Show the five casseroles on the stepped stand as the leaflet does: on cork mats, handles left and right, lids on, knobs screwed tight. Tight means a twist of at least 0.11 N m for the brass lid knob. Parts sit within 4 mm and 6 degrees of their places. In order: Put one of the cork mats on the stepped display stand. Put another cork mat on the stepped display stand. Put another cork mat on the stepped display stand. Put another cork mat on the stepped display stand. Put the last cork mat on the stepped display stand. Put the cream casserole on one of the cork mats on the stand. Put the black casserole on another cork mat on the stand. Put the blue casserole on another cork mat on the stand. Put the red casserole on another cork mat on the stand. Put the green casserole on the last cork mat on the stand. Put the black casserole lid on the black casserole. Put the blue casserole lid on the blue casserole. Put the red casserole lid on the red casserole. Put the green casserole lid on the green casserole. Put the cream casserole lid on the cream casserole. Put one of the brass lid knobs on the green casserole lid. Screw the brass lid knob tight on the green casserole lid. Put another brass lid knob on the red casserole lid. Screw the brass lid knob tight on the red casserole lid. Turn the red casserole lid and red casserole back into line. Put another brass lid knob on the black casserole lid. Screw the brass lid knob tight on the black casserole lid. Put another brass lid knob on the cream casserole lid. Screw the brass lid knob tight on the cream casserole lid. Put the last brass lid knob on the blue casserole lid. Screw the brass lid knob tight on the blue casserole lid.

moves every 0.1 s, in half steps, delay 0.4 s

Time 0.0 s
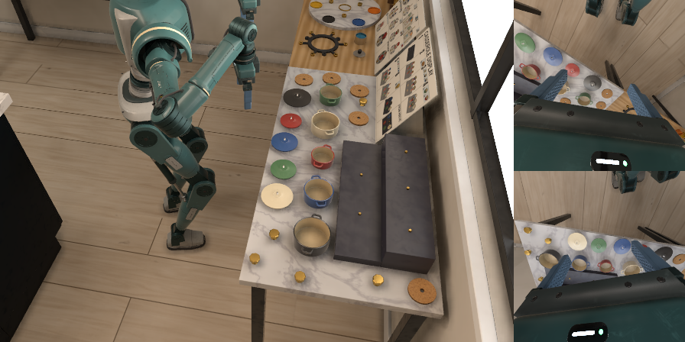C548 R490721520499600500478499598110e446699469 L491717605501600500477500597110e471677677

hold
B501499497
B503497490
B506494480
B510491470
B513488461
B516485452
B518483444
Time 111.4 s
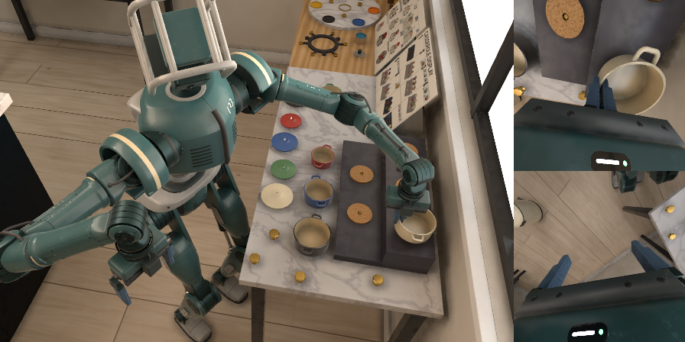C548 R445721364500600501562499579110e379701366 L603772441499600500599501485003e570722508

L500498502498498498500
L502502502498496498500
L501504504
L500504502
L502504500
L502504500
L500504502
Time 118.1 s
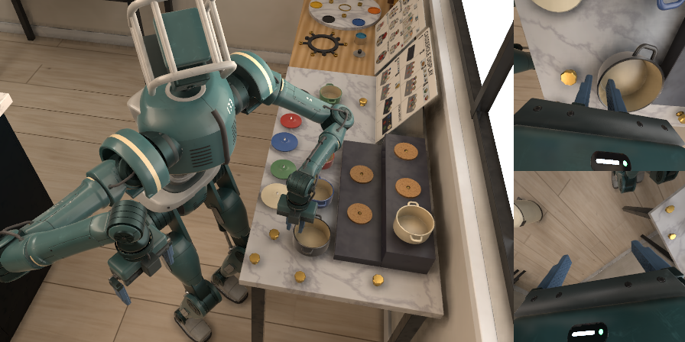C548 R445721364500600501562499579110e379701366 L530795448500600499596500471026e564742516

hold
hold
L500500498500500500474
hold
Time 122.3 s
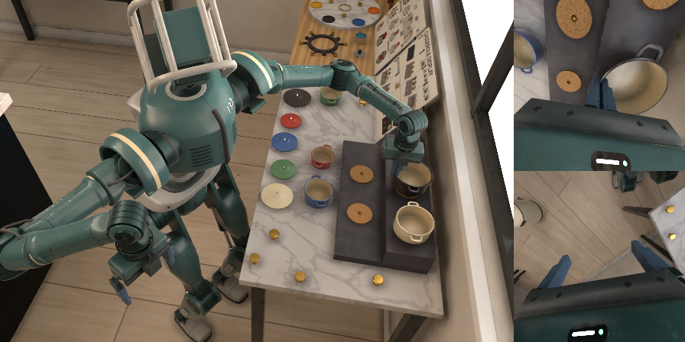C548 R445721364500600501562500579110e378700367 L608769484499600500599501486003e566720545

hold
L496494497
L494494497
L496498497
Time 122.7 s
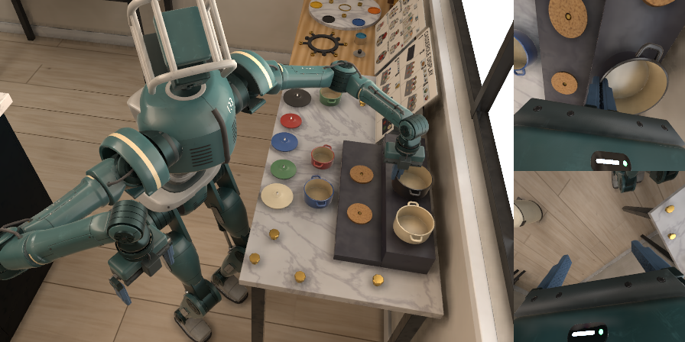C548 R445721364500600501562499579110e378700367 L609772483499600500599501486003e567720544

L498500498
L498502498498500498500
L496504497
L498504500
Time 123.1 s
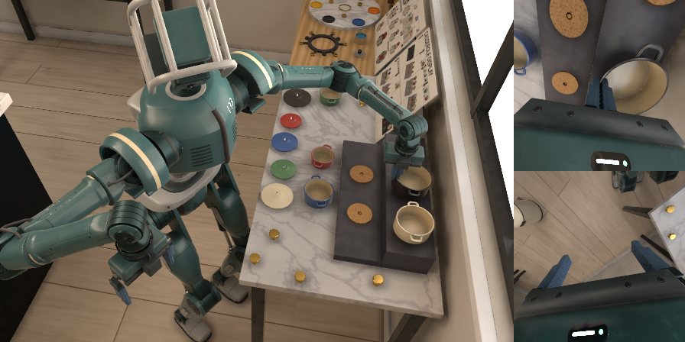C548 R445721364500600501562499579110e378700367 L609772483499600500599501486003e567720545

L498504500
hold
hold
L500508500501500504523
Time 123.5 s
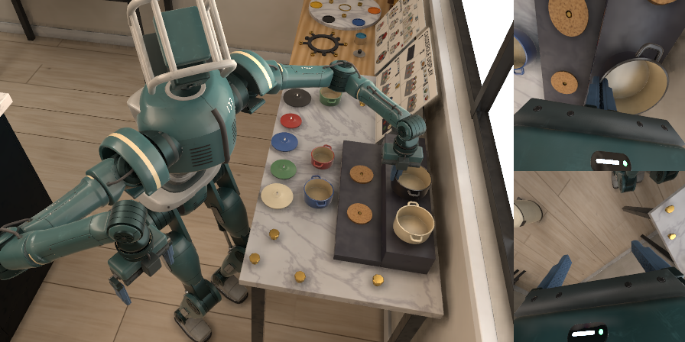C548 R445721365500600501562499579110e378699367 L609773483501600499599499486003e566721545

hold
hold
hold
hold
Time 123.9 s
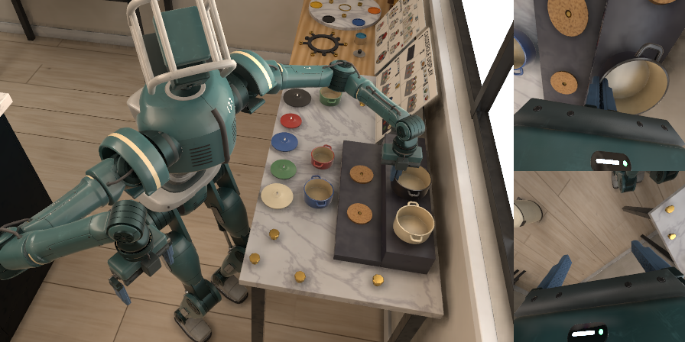C548 R445721365500600501562499579110e378699367 L608773483502600499599498486003e566721545

hold
hold
hold
L498486500
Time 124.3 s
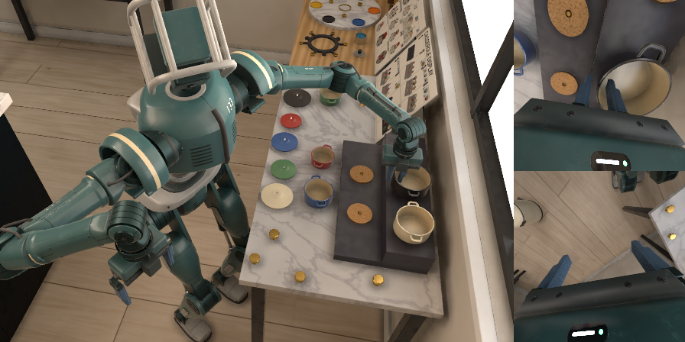C548 R445721364500600501562499579110e378699367 L609774483500600500599500486026e566721545

L498472502
L494460501
L484456499
L457468503500498502500
L432484505500494502500
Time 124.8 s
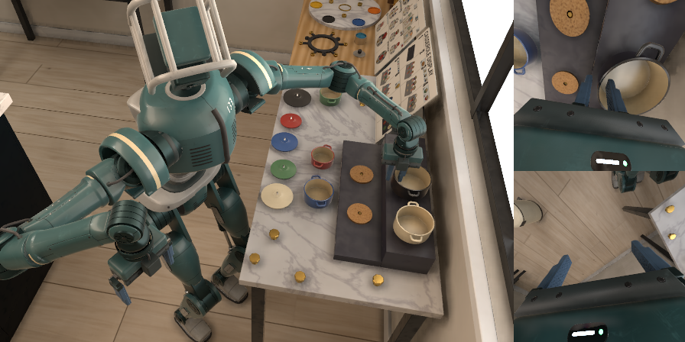C548 R445721364500600501562499579110e378700367 L608772483500600500599500486026e566721545

L418498506500494500500
L412506507500494500500
L412510507500494502500
L412512507500494502500
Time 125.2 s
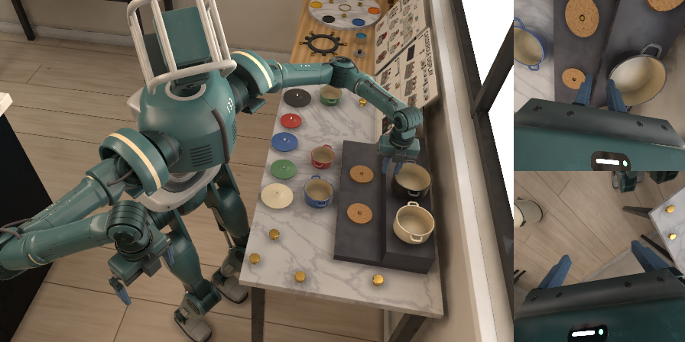C548 R445721364500600501562499579110e378700367 L602764483499600500599500487026e566718547

L413516510500492502500
L415518508500492500500
L420524505500492500500e491496515
L423530501500492502500e494500509
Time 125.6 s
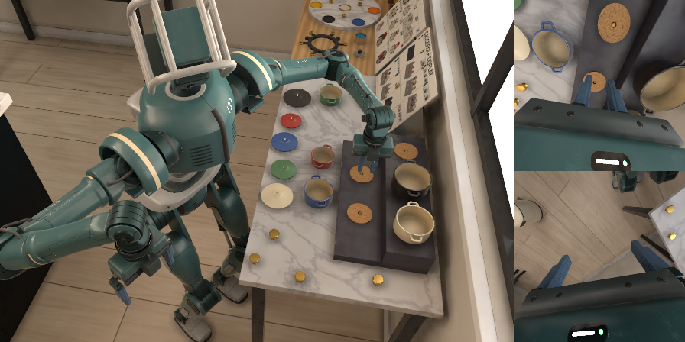C548 R445721364500600501562499579110e378700367 L583765485500600499600500492026e562718556

L423534501500492502500e495508503
L418538502500490502500e498512500
L421536501500490502500
L423536497500492502500
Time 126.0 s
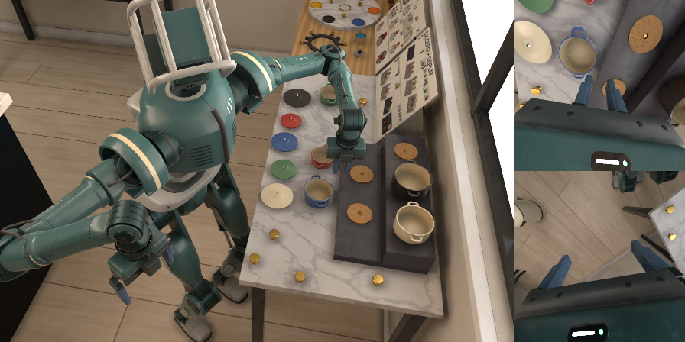C548 R445721365500600501562499579110e378700366 L565770486501600499600499498026e559717561

L439542500500494500500
L459548503500496500500
L481546503
L496538501
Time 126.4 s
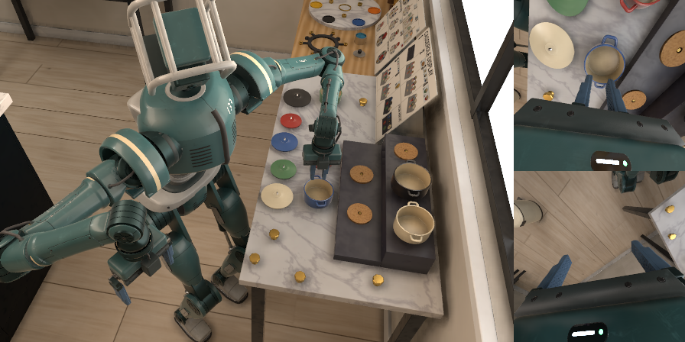C548 R445721364500600501562499579110e379701366 L547778486500600499600500505026e559720561

L502526502
L504514503
L502506502
hold
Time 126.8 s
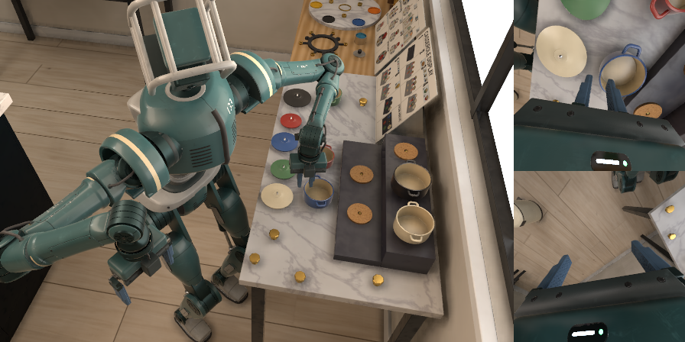C548 R445721364500600501562499579110e379701366 L540788486500600499600500508026e558725559

hold
L500510500
L500520500
L500526500
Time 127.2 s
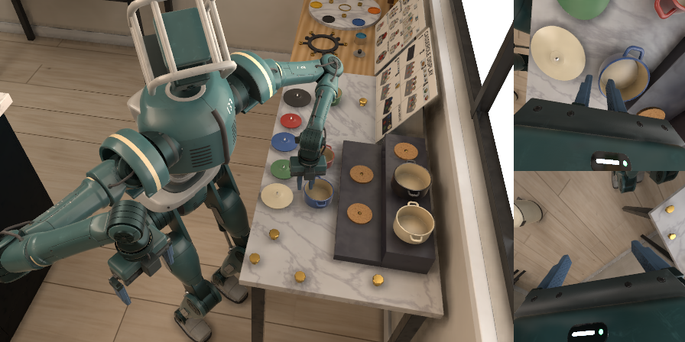C548 R445721364500600501562499579110e379701366 L540791487500600499600500508026e558726560

L500530500
L500532500
L500530500
L500520500
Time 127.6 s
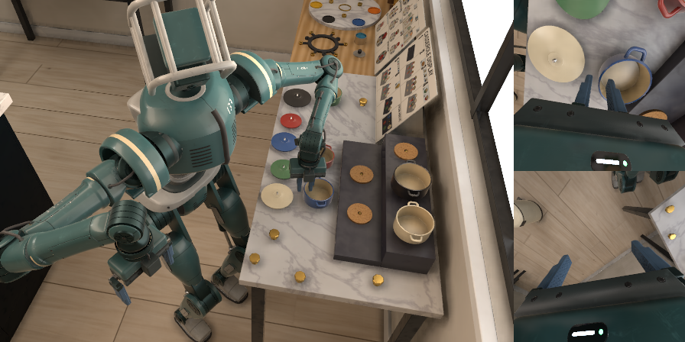C548 R445721364500600501562499579110e379701366 L540793487500600499600500508026e558727560

L502508500
hold
L500502500
hold
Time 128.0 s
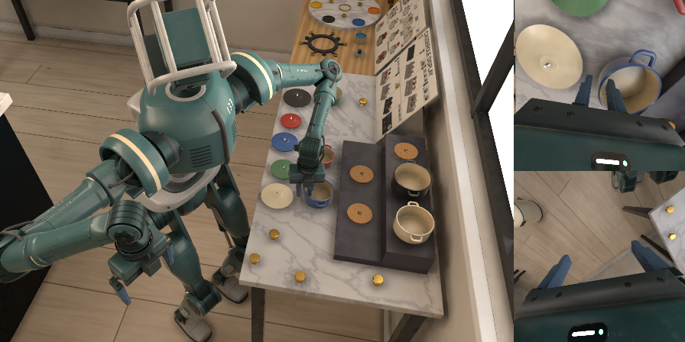C548 R445721364500600501562499579110e379701366 L540800487500600499600501507026e557729559

hold
L500498500500500500474
hold
L500500500
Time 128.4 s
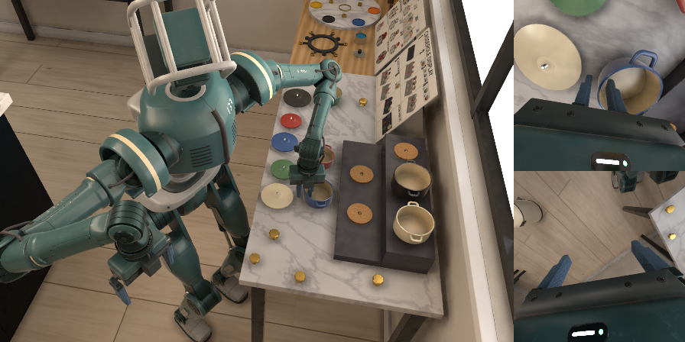C548 R445721364500600501562499579110e379701366 L540801487500600499600500508026e557730559

hold
hold
hold
hold
hold
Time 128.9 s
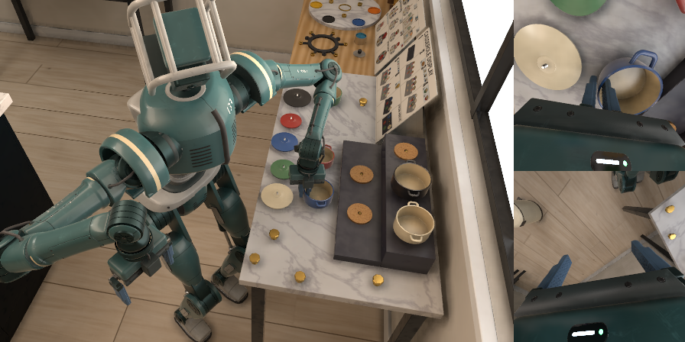C548 R445721364500600501562499579110e379701366 L540801487500600499600500507007e557730559

L496490499
L496474499
L502452500
L503434505
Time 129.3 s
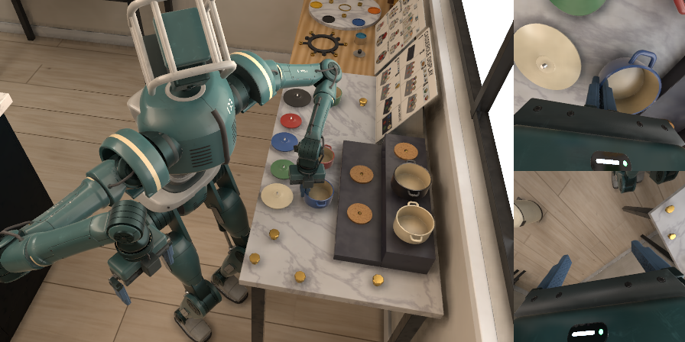C548 R445721364500600501562499579110e379701366 L541800487501600499600499508003e557730559

L512424514
L524426526500504498500
L542442542500508498500
L554462554500510498500
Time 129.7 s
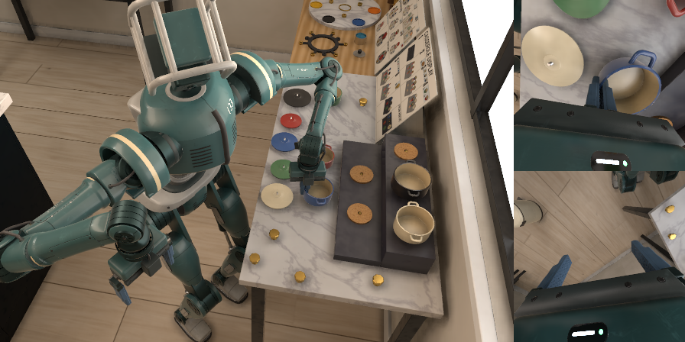C548 R445721364500600501562499579110e379701366 L540795487499600499600501508003e557728560

L561468561500510498500
L564470564500508498500
L564472564501508496500
L564474564501510496500
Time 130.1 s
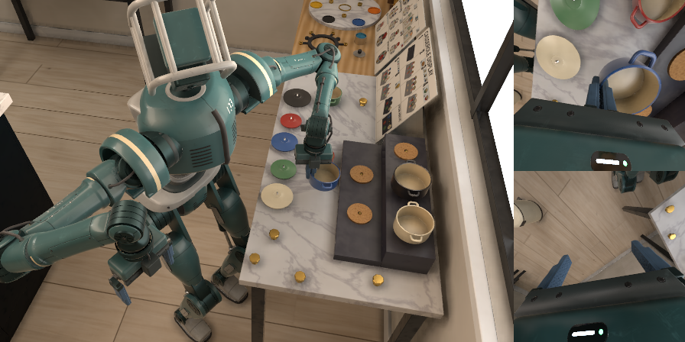C548 R445721364500600501562499579110e379701366 L545781493499600499600501504003e555717567

L564474566501510496500
L566474568503510496500
L566476564503510496500
L570478556500508498500
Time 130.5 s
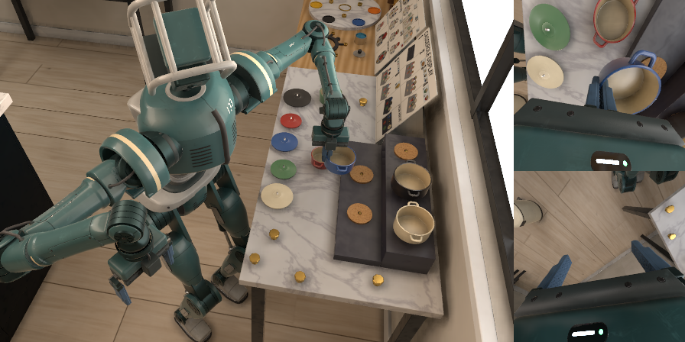C548 R445721364500600501562499579110e379701366 L559775506499600499600501497003e544705579

L580482540500506498500
L590486521500504498500
L591492501
L591496491
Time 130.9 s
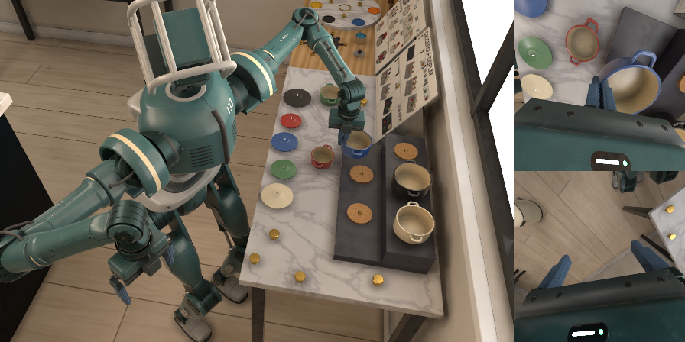C548 R445721365500600501562499579110e379701366 L573770521499600500599501489003e537698584

L593496487
L591496487
L585502490e545532451
Re498494502 L570512494e538522456
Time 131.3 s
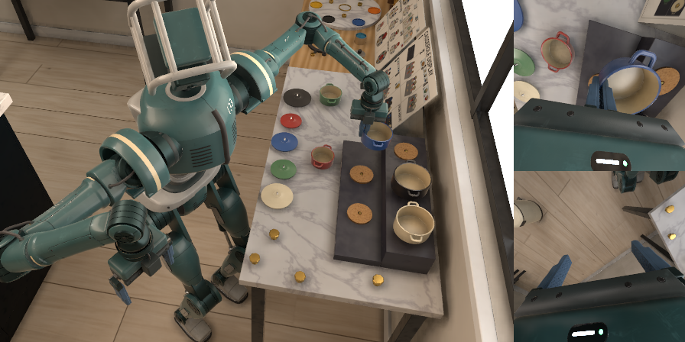C548 R445721365500600501562499579110e379701366 L591768527499600500599501486003e542702581

L545522496
L523528498
L506520499
L500510500
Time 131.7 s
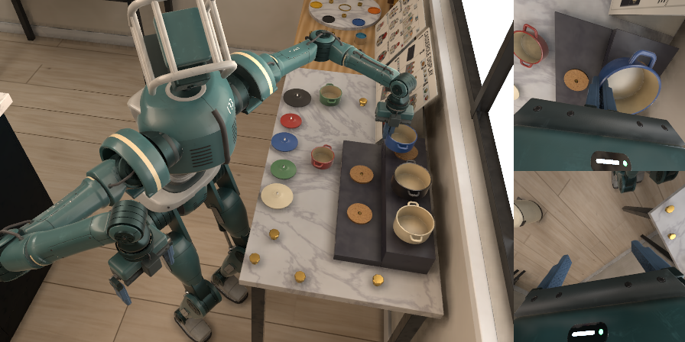C548 R445721364500600501562499579110e378699367 L611768525498600500599502486003e553711571

L498500498
hold
hold
hold
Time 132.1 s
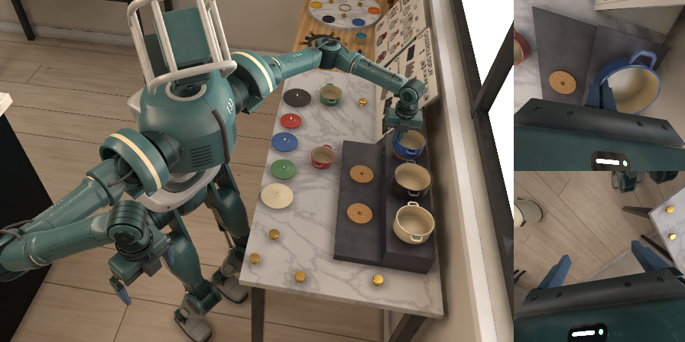C548 R445721364500600501562499579110e378700366 L617774524499600500599501486003e556714566

L501496496
L503498494
L503500494
L501502496
L500504498
